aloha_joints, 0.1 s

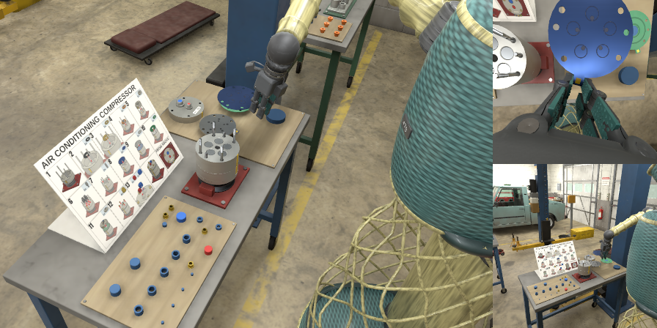R joints 110 69 51 140 66 76 112, 510 -319 196, 18 -14 -97, -63 -78 0, 17. Torso joints 828. Camera 567 762 991, -2 -72 -69, -100 -4 7
[1.917, 1.212, 0.896, 2.435, 1.151, 1.331, 1.957, 0.15, 0.828]

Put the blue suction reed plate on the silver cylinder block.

[1.899, 1.069, 0.966, 2.399, 1.209, 1.339, 2.045, 0.00, 0.828]
